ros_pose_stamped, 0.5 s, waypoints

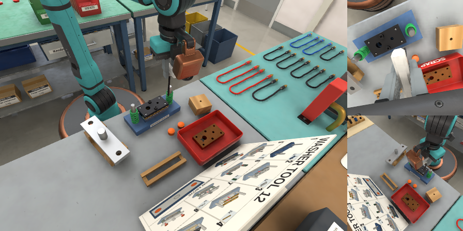R 492 193 206, 0 -1 -100, 8 100 -1, 15. Camera 892 -63 575, -51 37 -77, 52 85 6
pose: {position: {x: 0.4917, y: 0.1925, z: 0.2061}, orientation: {x: 0.039, y: 0.999, z: -0.003, w: 0.001}}
gripper: {position: 0.0153}

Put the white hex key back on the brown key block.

pose: {position: {x: 0.5117, y: 0.2305, z: 0.2057}, orientation: {x: -0.271, y: 0.962, z: -0.002, w: -0.001}}
gripper: {position: 0.0000}
